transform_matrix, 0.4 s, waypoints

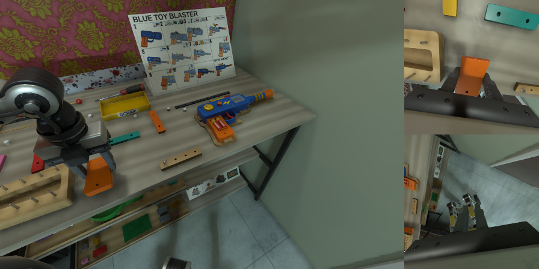R 321 -269 288, 0 0 -100, -26 -97 0, 15. L 284 308 41, 1 0 -100, 58 -82 0, 51. Base. Head 12 45. Camera 119 17 381, 69 15 -71, 21 -98 0
right matrix: 0.965 -0.261 0.000 0.321 -0.261 -0.965 -0.001 -0.269 0.000 0.001 -1.000 0.288; gripper: 0.015
left matrix: 0.816 0.577 0.006 0.284 0.577 -0.817 0.000 0.308 0.005 0.003 -1.000 0.041; gripper: 0.051
base: 0.000 0.000 0.000
head: 0.211 0.785

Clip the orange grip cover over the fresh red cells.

right matrix: 0.965 -0.261 -0.001 0.322 -0.261 -0.965 -0.001 -0.269 0.000 0.001 -1.000 0.287
left matrix: 0.817 0.576 0.003 0.330 0.576 -0.817 0.000 0.257 0.003 0.002 -1.000 0.076; gripper: 0.044
